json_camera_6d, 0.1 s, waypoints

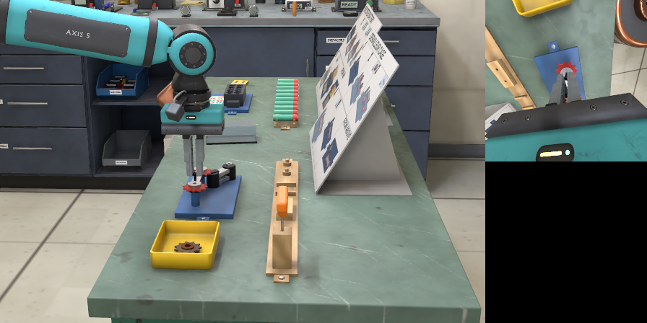R -89 14 1400, 1 95 33, -100 -1 8, 7. Camera 556, -1 -94 -33
{"arm": {"position": [-0.089, 0.014, 1.400], "rotation": [-0.076, 0.326, -0.942, -0.997, -0.011, 0.076], "gripper": 0.007}}

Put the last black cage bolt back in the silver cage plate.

{"arm": {"position": [-0.089, 0.021, 1.402], "rotation": [-0.076, 0.324, -0.943, -0.997, -0.015, 0.075], "gripper": 0.000}}
